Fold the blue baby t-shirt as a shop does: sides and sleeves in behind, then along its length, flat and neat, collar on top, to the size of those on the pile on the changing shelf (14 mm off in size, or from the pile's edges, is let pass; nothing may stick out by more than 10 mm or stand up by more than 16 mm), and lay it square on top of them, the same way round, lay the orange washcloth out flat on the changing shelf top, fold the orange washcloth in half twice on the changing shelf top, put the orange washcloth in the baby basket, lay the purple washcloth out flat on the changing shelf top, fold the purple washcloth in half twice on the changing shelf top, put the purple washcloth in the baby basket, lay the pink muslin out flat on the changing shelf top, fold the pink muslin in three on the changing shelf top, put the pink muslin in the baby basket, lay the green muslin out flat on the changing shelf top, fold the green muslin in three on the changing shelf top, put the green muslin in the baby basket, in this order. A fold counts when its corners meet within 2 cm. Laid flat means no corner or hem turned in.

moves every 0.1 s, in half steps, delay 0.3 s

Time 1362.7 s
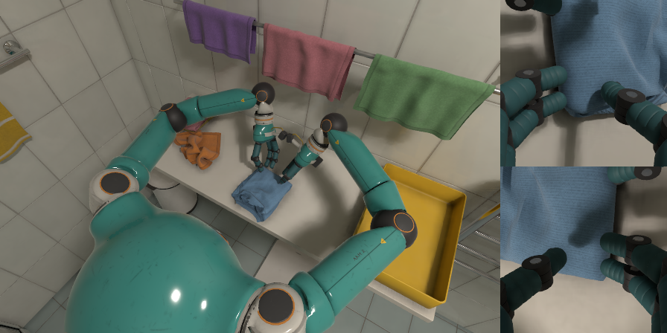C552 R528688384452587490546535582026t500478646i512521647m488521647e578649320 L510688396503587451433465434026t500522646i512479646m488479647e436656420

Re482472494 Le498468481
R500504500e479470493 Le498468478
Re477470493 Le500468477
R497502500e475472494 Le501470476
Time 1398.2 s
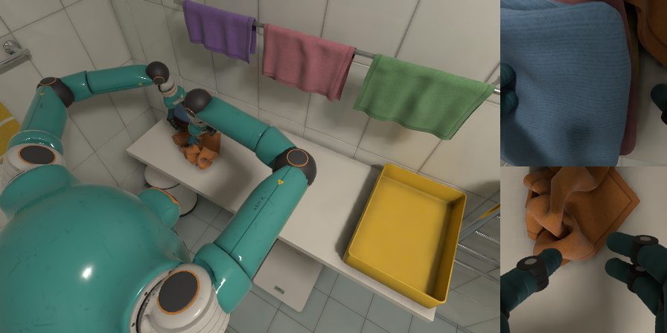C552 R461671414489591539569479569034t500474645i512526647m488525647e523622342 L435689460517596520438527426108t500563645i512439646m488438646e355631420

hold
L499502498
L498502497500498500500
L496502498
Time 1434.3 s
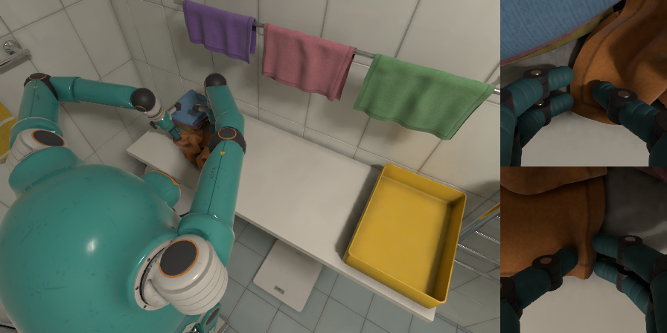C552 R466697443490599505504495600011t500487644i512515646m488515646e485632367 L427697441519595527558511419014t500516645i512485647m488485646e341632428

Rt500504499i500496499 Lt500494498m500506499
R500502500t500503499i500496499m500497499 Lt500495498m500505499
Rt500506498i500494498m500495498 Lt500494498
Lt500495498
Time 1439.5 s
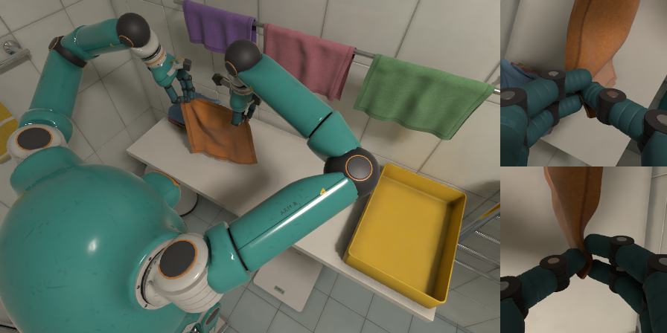C552 R497633395498594533547471584000t500493643i512508645m488509645e544603325 L453633417531594516477524406000t500506643i512498643m488492645e371608436

R540466460504510502500 L538466477508524504500t500492496e537458489
R526480474501508502500 L524478486504514502500i500503499m500509497e522476493
R508494491
hold
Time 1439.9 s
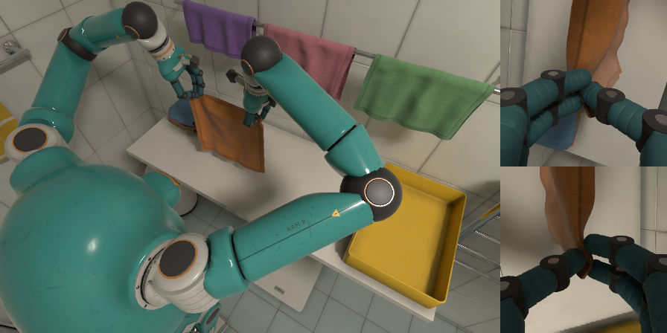C552 R506625386499593536554470578000t500493643i512508645m488509645e549600313 L462625412533593516459530414000t500506644i512498643m488492645e381602435

hold
R500500500
hold
L502500499500502500500
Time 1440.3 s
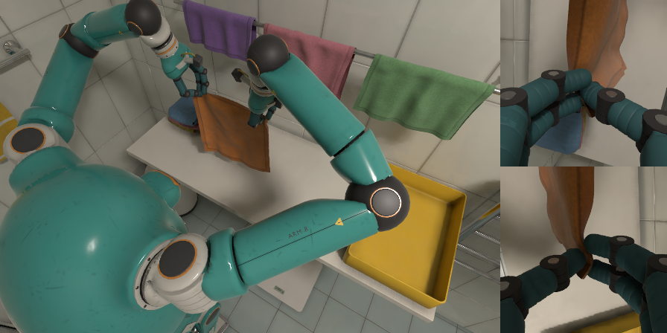C552 R508623384499593537556470577000t500493643i512508645m488509645e550599309 L464623411533593516455530416000t500506644i512498643m488492646e384599434

hold
L500498500
hold
hold
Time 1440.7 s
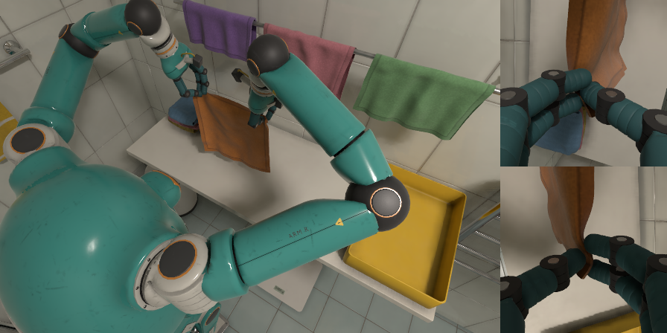C552 R508623384499593537556470577000t500493643i512508645m488509645e550599309 L464623410533593516454530416000t500506644i512498643m488492646e384599434

hold
hold
hold
hold
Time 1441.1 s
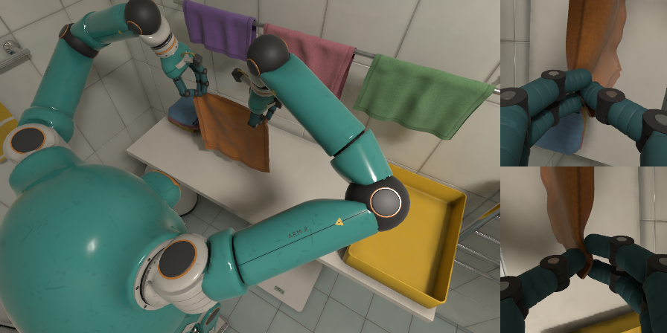C552 R508623384499593537556470577000t500493643i512508645m488509645e550599309 L464623410533593516454530416000t500506644i512498643m488492646e384599434

hold
hold
hold
hold
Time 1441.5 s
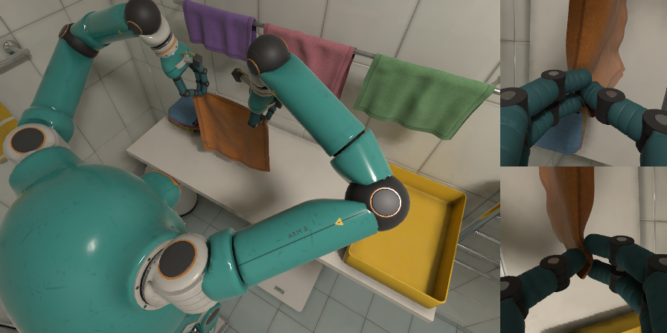C552 R508623384499593537556470577000t500493643i512508645m488509645e550599309 L464623410533593516454530416000t500506644i512498643m488492646e384599434

hold
hold
hold
hold
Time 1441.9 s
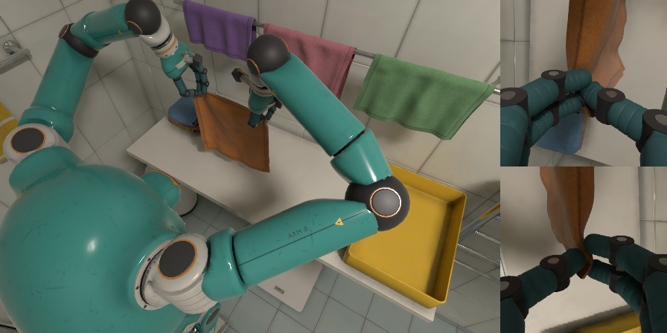C552 R508623384499593537556470577000t500493643i512508645m488509645e550599309 L464623410533593516454530416000t500506644i512498643m488492646e384599434

hold
hold
hold
R500502497 L499502498
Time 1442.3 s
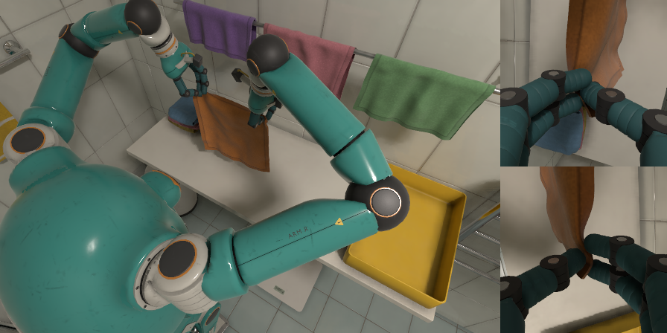C552 R508623384499593537556470577000t500493643i512508645m488509645e550599309 L464623410533593516454530416000t500506644i512498643m488492646e384599434

R498508484 L493508485
R492514471498500501500 L489514470498500501500
R489518463497500502500 L487518464497500502500
R489522463496498501500 L485522466
R488526466496498501500 L484526467497502502500
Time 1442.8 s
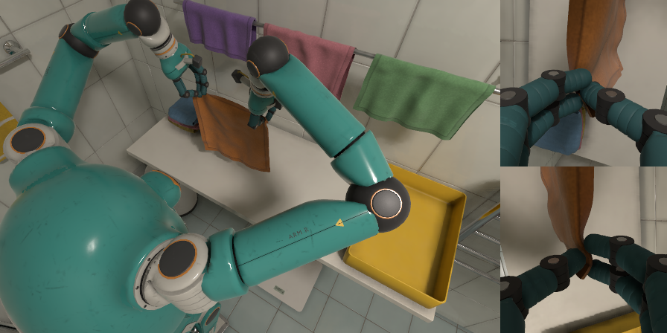C552 R507624382499593537556470577000t500493643i512508645m488509645e550599306 L463624408533593516454530416000t500506644i512498643m488492646e384599434

R488528469497500502500 L483528470496502501500
R483532470497500502500 L482532468496500501500
R482534468497500502500 L482534468497500502500
R483536472495498504500 L483536472495502504500
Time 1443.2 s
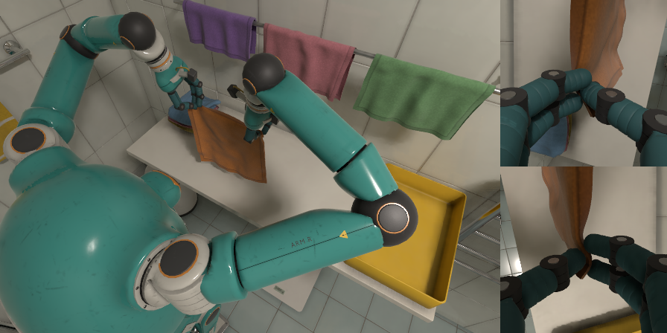C552 R505629375498594535556472578000t500493643i512508645m488509645e551601303 L460628402532594514454528416000t500506644i512498643m488492646e384600434

R488538482e504508486 L489538480
R499538498 L499538498
R510534515502502499500 L508536514502500499500
R517532528503502498500 L515532529503498498500
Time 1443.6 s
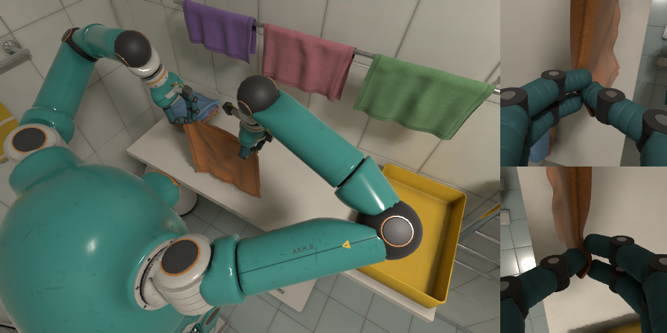C552 R501637368496595532556476579000t500493643i512508645m488509645e553603298 L456636394531595511453525415000t500506644i512498643m488492646e383604435

R521532532503500498500 L520532535503498498500
R521530532505500496500 L519530533504500499500
R518528529506502498500 L517528528504500499500
R516528526 L516528526505500496500
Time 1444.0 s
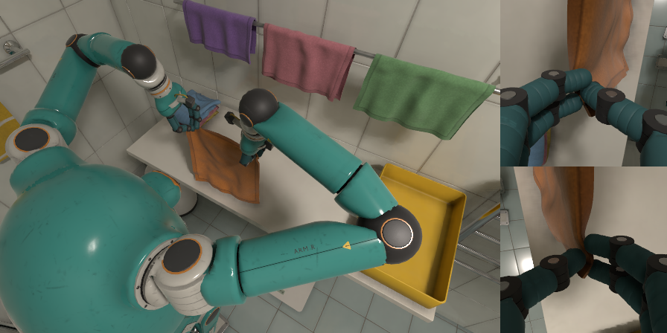C552 R503645372497594533556474579000t500493643i512508645m488509645e554607299 L458644398531594512454526415000t500506644i512498643m488492646e383609436

R516528526503502498500 L516528526505498496500
R516526526505502496500 L516528526503498498500
R516526526505500496500 L516528526503500498500e496512501
R516528526506500498500 L516528526505500496500
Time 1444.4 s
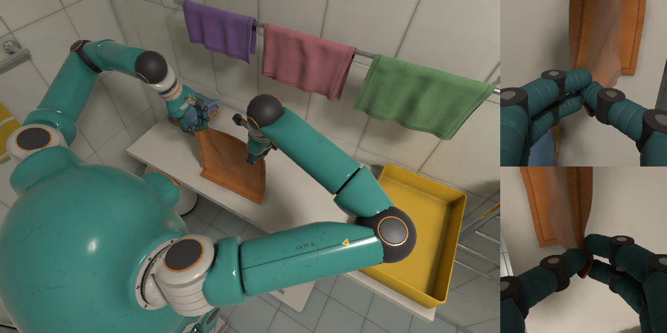C552 R507650377498594535556472578000t500493643i512508645m488509645e554611300 L462649404533593514454529416000t500506644i512498643m488492646e382613436

R517528528506502498500 L516528526506498498500
R517530528503502498500 L516528526504498499500
R517530528503502498500 L517530528503500498500
R517530528505500496500 L517532528505500496500
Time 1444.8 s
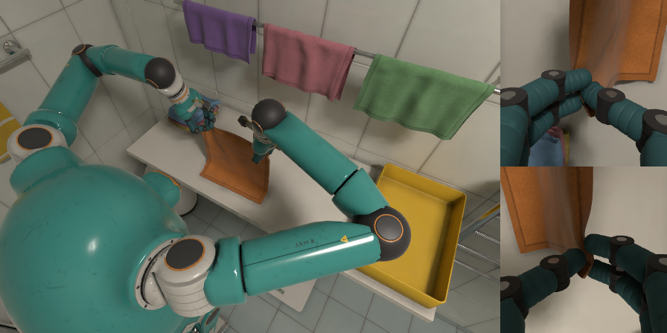C552 R510656383501592538556468576000t500493643i512508645m488509645e554614302 L465655409534592517455532416000t500506644i512498643m488492646e382616437

R517532528506500498500 L517532528505500496500
R517532528504502499500 L517530528505498496500
R518532529503502498500 L517532530
R518532529505502496500 L517534530504500499500
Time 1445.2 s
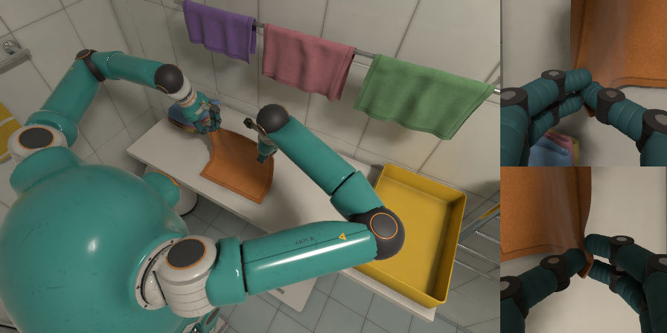C552 R514662389503591541556465575000t500493643i512508645m488509645e554619304 L469662415536591520456535417000t500506644i512498643m488492646e382620437

R517532528 L518532529506500498500
R517532528503500498500 L517532528
R517532528 L517532528
R517532528 L517532528
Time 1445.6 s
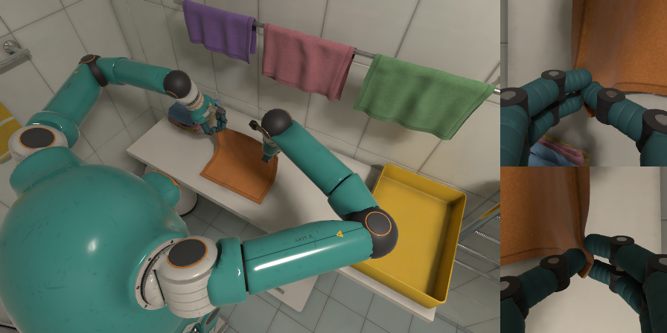C552 R518670396505590544556461573000t500493643i512508645m488509645e553624307 L474670422537590524458539418000t500506644i512498643m488492646e383625437

R517532528 L517534528
R517534528 L516532526
R518532526 L516530526
R516530526 L514530527
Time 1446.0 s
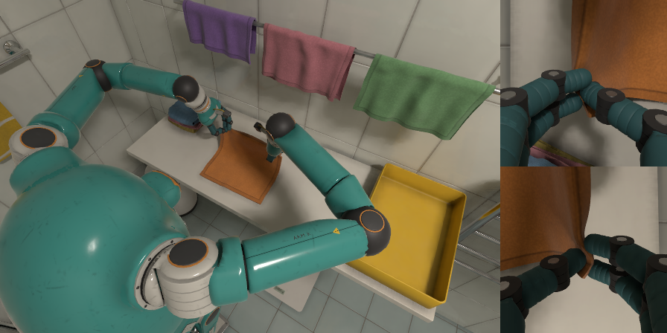C552 R522677402506589544555460573000t500493643i512508645m488509645e552629310 L477677428537589524458540418000t500506644i512498643m488492646e384629437

R516530526 L514532527
R516528526498500501500 L516530526498500501500
R516528523497500502500 L514528524496500501500
R513526523495500504500 L514524524494502502500
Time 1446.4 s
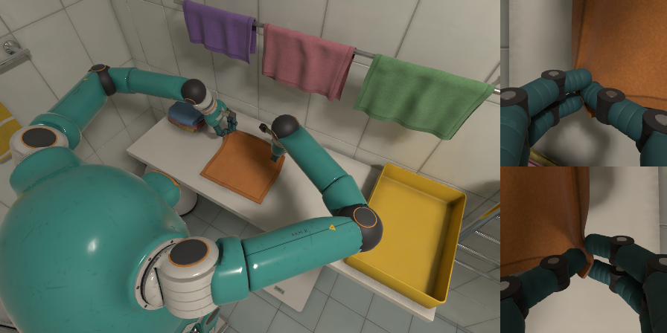C552 R526684408506590544555460573000t500493643i512508645m488509645e551632314 L481683434537589524458540418000t500506644i512498643m488492646e386633436

R513526523495500504500 L513526523495502504500
R514524524495498504500 L513526523495502504500
R516526523495498504500 L513526523495502504500
R514524524491498505500 L514524524491502505500
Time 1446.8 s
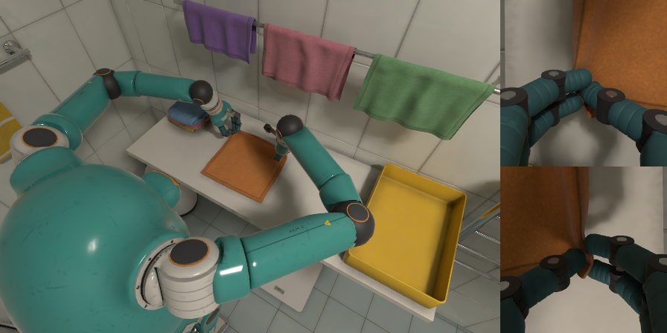C552 R529690413504591542556464574000t500493643i512508645m488509645e549635318 L484689439536591521457536417000t500506644i512498643m488492646e389635436

R514522524488498507500 L514522524488502507500
R510514515 L510512515
R504506505498498501500 L504504505
L499500498500500500500
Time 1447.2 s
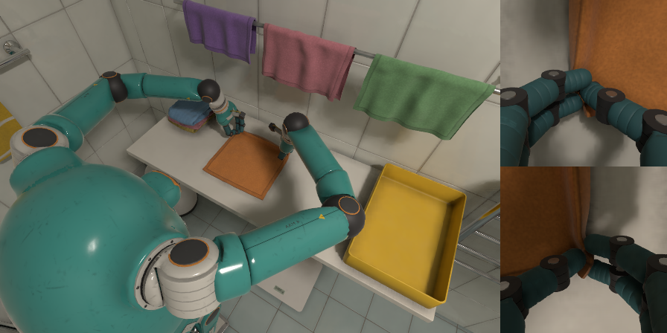C552 R532695417500593537556469577000t500493643i512508645m488509645e547637323 L487694443534593516455531416000t500506644i512498643m488492646e392637435

hold
hold
hold
hold
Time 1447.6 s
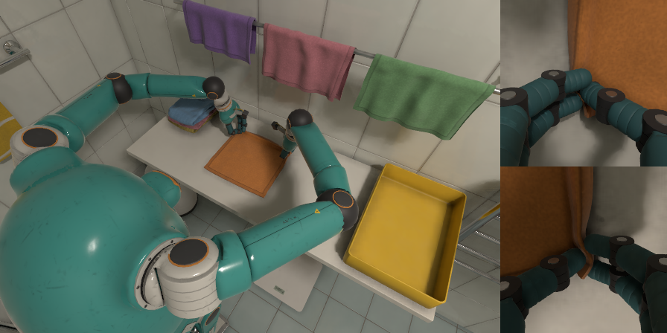C552 R533697419498594534556473578000t500493643i512508645m488509645e545638326 L488696445532594513454527416000t500506644i512498643m488492646e394637434

R501498502498500501500 L502500503
R502498506t500503499i500497499m500497499 L503500508498500501500t500496498i500499501m500505498
R503498508498500501500t500496501i500503500m500503500 L505498509t500505500i500492502m500498500
R505498506t500491502i500507501m500507501 L503498508498500501500t500508502i500490503m500495501
R505498506498500501500t500487502i500510501m500510501 L504498505498500501500t500514502i500484503m500489501
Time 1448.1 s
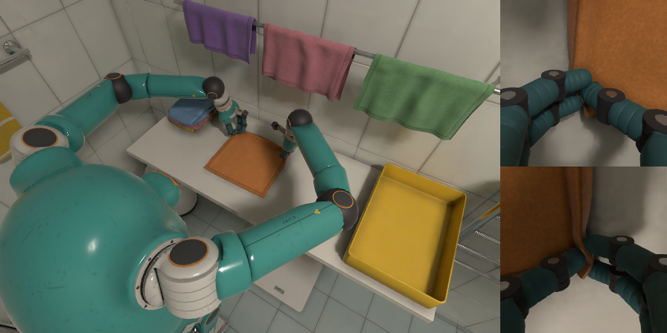C552 R533697419497594534556474579000t500493643i512508645m488509645e545638326 L488696446532594513454527416000t500506644i512498643m488492646e395637434

R504498505t500492501i500506501m500506501 L504496505498502501500t500508502i500489502m500493501
R502496506497500500500t500492501i500508501m500507501 L504496505498502501500t500509501i500486501m500491500
R502496506497500500500t500494500i500505500 L504494505t500503500i500494500m500497500
R501492504500500500500t500495500i500505500m500505500 L502490503t500505500i500495500m500495500
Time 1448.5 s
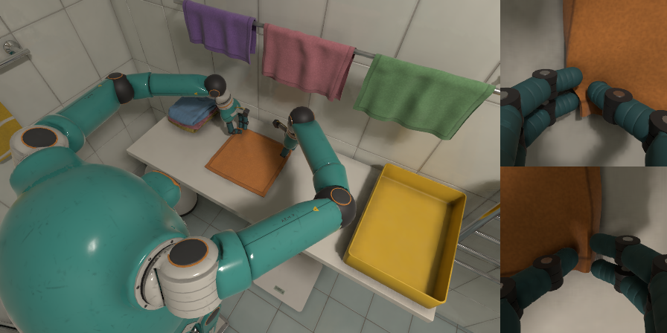C552 R534696420496594533556475579013t500485645i512515646m488515646e544637327 L489696447531594511453525415009t500514645i512489646m488487647e396637434

R502486503504500499500t500496500i500504500m500504500 L502486503503498498500i500499500
R504480502508502497500t500498500 L501482502506498495500t500504500i500498500m500496500
R501478502506502495500i500501500 L501478502506498495500
R500474500505502496500 L501476502505498496500
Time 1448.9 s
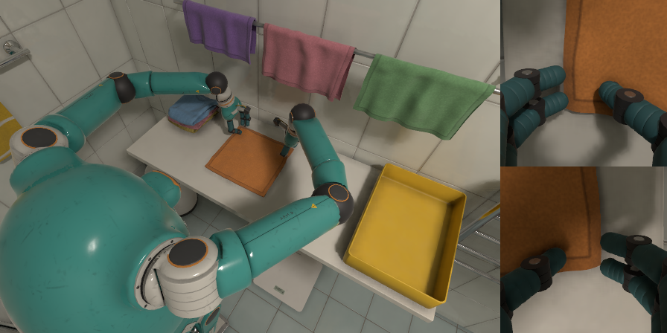C552 R534695422496595532556475579029t500476645i512522647m488522647e543636329 L489694448530595511453525415027t500522646i512477647m488479647e397636434

R499474498505502496500 L500474500506498498500
R499474496506500498500 L498474497506498498500
R498476497506500498500 L499474496505500496500
R499484498 L499484498503500498500
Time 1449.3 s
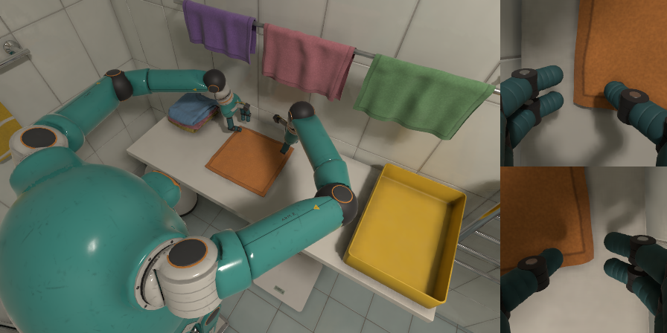C552 R535690422500593536556470577032t500475645i512524647m488524647e545634327 L490689448533593515455530416032t500525646i512476647m488476647e395634435

hold
hold
L500500500
hold
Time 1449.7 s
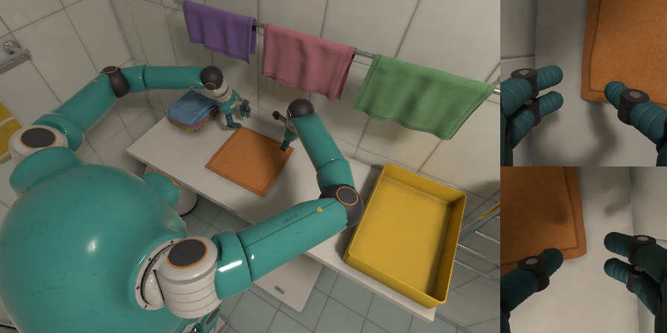C552 R534686421501592539556467576032t500475645i512524647m488524647e546633325 L490685448535592519456534417033t500525646i512476647m488476647e394632435

hold
hold
hold
hold
hold
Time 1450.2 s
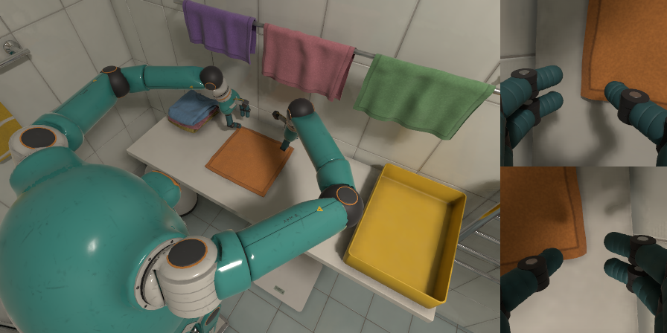C552 R534686421501592539556467576032t500475645i512524647m488524647e546633325 L489685448535592519456533417033t500525646i512476647m488476647e394632435

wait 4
R499514506493498508500 L502514506490502503500t500498499i500502499m500501499
R500526513486496514500t500503499i500497499m500497499 L502526512479504506500t500499500i500501500m500501500
R500532516484494518500t500503500i500497500m500497500 L503532513475506507500t500496499i500503499m500503499
R500526513484494518500t500503500i500498500m500497500 L503526510477506506500t500498500i500502500m500502500
R502524506488496514500t500507499i500494499m500494499 L502522506483504504500t500496499i500503499m500503499
R501520502493498508500t500501500i500498500m500499500 L502520503488502502500t500500501i500501500m500501500
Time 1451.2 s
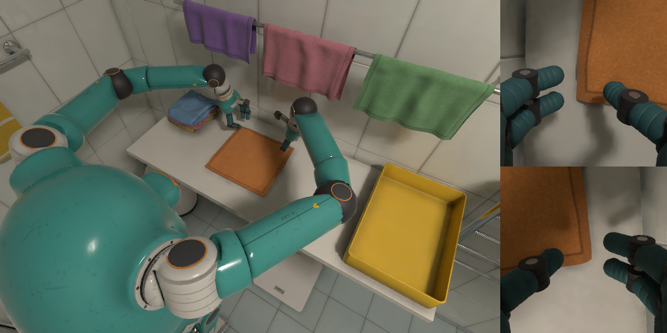C552 R534690423492595531556478580028t500477645i512522646m488522646e543635331 L490689449531595506453521415029t500524645i512477647m488477646e397634434

R501520502495498507500t500499500i500501500m500501500 L501520502493502501500t500496499i500503499m500502499
R501518502495498507500t500497501 L500518503493502501500t500501501i500500501m500500501
R501516502497500505500 L500516503493500501500t500501500
R501512502497500505500 L500514500494500502500
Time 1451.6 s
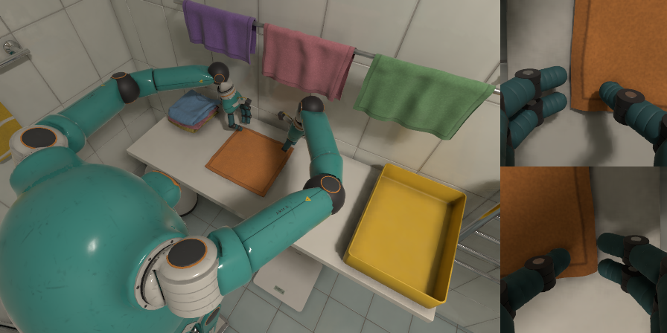C552 R534695424483595525556489582023t500480645i512519646m488520646e539637335 L490694450530595496450512414025t500521645i512480646m488479646e400637433

L500508500496500501500
R500504500
hold
Lt500501501
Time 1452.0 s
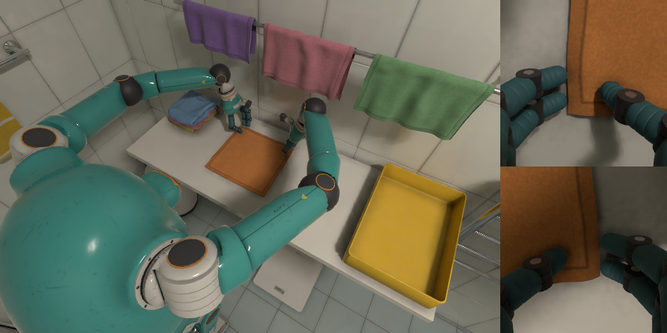C552 R534697424479595522556493583026t500478645i512521646m488521646e537638337 L490697450529595491450507414025t500521645i512479647m488479647e402638432

hold
Lt500502501
Rt500501500i500499500m500499500 Lt500498499i500503499m500503499
Rt500506498i500495499m500495499 L500502500t500499500i500502500m500502500
R500502500t500511497i500491498m500492498 L499502498t500499500i500502500m500501500
R499502498t500512496i500491497m500491497 L499500498t500495499i500504499m500504499
Rt500509497i500493498m500493498 Lt500490496i500508497m500508497
R500500497t500506499i500495499m500494499 L499500498t500488496i500510497m500510497
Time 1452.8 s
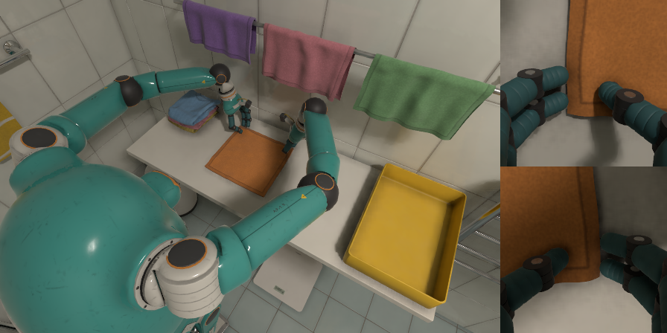C552 R534697424479595522556493583022t500480645i512520646m488520646e537638338 L490697450529595491450507414023t500520645i512481646m488481646e402639432

Rt500504499i500496499 Lt500491497
R500500497t500504499i500496499m500496499 L500500497t500494499i500505499m500505499
R498500497t500505499i500495499m500495499 L500500497t500495499i500504499m500505499
Li500504499
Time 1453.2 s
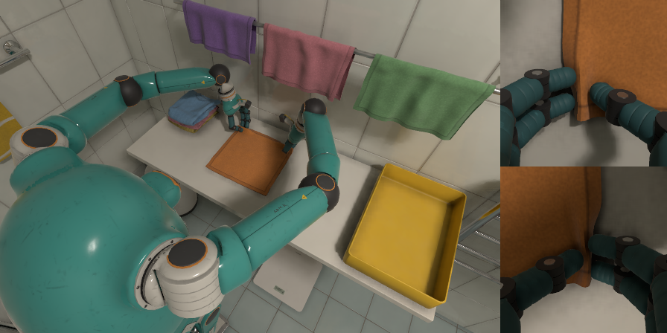C552 R534698424480595522556493583002t500492642i512511644m488511644e537638337 L490697450529595491450507414004t500510642i512489644m488489644e401639432

R499500498i500495499m500495499 L499500498t500494498i500505499m500506499
R499500498t500506497i500494498m500494498 L498500497
R498500497m500493498 L498500497i500506498m500506498
Ri500494498 Lt500493497m500507498
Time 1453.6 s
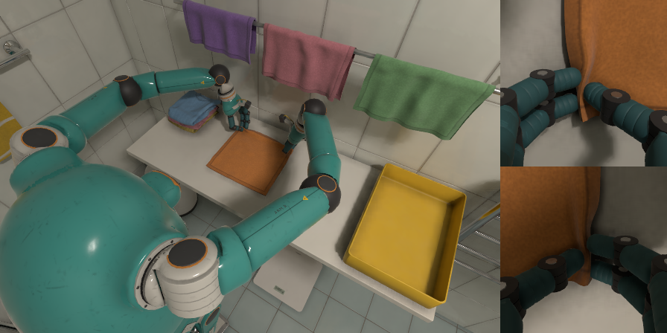C552 R533697423480595522556493583001t500492643i512511645m488510645e538638336 L490697449529595491450507414002t500509642i512490644m488490645e401639432

L500500497i500506498
Rt500507497
Ri500494498
Lt500492497i500506498
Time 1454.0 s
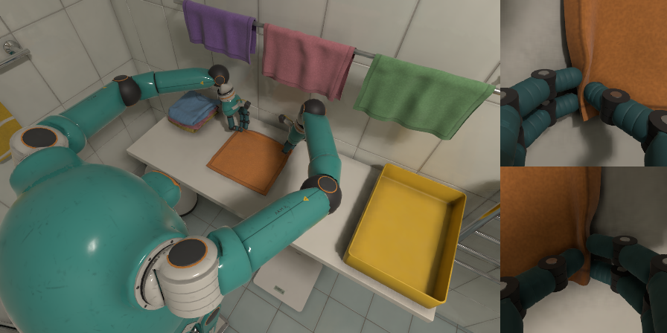C552 R533697423480595522556493583001t500492643i512510645m488510645e538638336 L489697449529595491450507414001t500509643i512491645m488490645e400639433

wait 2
Li500507498m500507497
hold
Li500507497
R499496498503498498500 L499496498504502499500t500491496m500508497
R496486495509498495500 L498486497511504494500i500507497
R497478492514496492500 L496480495514504492500
R497476492515496490500 L497478492515504490500
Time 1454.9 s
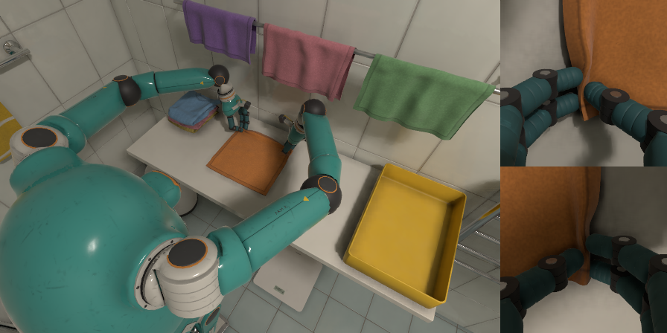C552 R533697423480595522556493583001t500492643i512510645m488510645e538638336 L489697449529595491450507414001t500509643i512491646m488490646e400639433

R497476492515498490500 L494478492517504492500
R495478491514498492500 L494478492515502493500
R494478489513500490500 L494480489514500492500
R493480488513500490500 L494480489514498492500
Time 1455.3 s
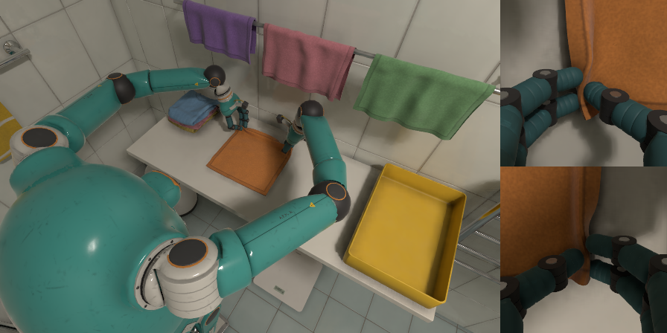C552 R533694422484594530553482583001t500492643i512510645m488510645e542637330 L489693448534594499448518416001t500509643i512491645m488490646e395637434

R492480486513500490500 L492480486513500494500
R492480486512500493500 L492478486513500494500
R494484489509500495500 L494484489511500494500
R496492495505500496500 L496492495
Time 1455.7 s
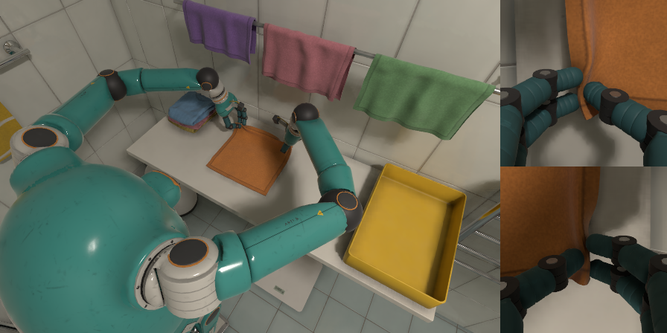C552 R531688419492591540550469581001t500492643i512510645m488510645e547635322 L487688446540591511450532420001t500508643i512491645m488490646e388634436

hold
hold
hold
hold
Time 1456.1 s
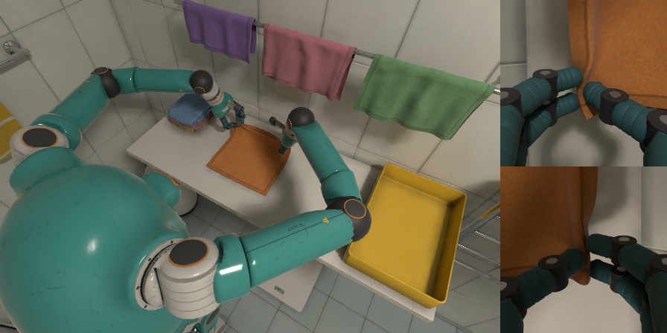C552 R530686418496589545549462579001t500492643i512510645m488510645e549634319 L486685444543589516451538422001t500508643i512491645m488490646e386634436

hold
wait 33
R494488489505500496500 L494490489506500498500
R488478479508502494500 L488480479509500495500
R484476474509502493500 L484474474511498494500
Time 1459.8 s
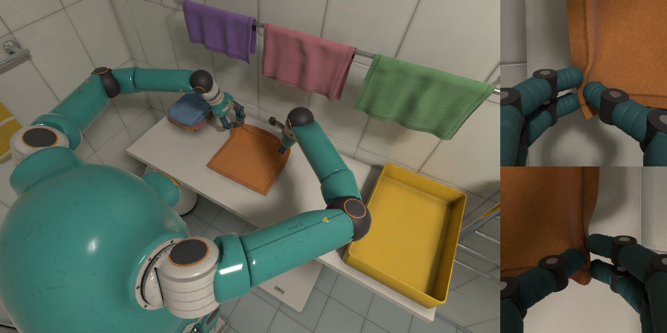C552 R530686418496589545549463579001t500492643i512510645m488510645e549634319 L486685444543589516451538422001t500508643i512491645m488490646e386634436

R483480472509500493500m500493497 L486478473511498494500
R483484472509500493500e510486471 L484484474512500496500
R483488472509500493500 L483490472510500497500
R482492471509500495500 L481492469509500495500
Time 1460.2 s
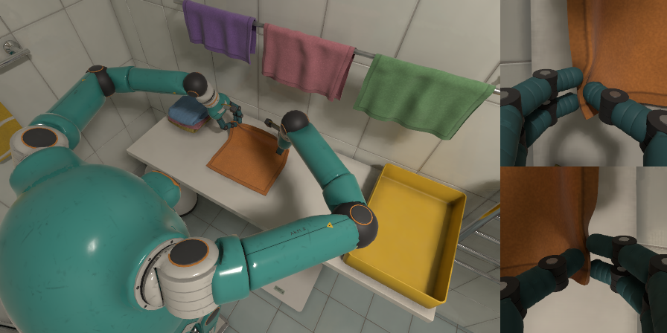C552 R527681413501586551547455576001t500492643i512510645m488510645e551632313 L483680439546586523453546425000t500508643i512491645m488490646e382632437

R479496468508500497500 L479496468508500494500
R479496468508500497500 L481496467506500495500
R478498466506500495500 L480496465508500497500
R480498465508500494500i500493497 L480498465508500497500
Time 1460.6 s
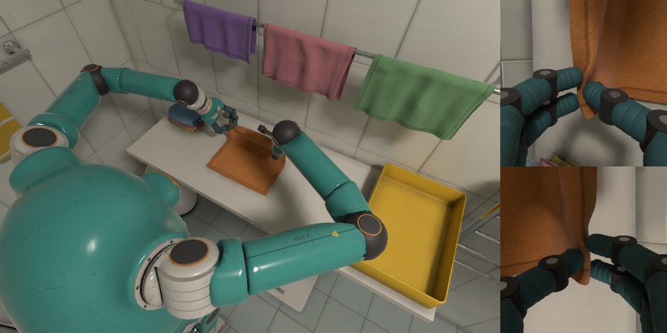C552 R524679408504583556546448573001t500492643i512510645m488510645e553631308 L480678434549583529454552428000t500508643i512491645m488490646e379631437

R481500467508500494500 L481500467508500497500
R482504468506500495500 L479504468509500495500
R481508469506500495500 L481510469509498495500
R481516469508502494500 L482516471508498497500
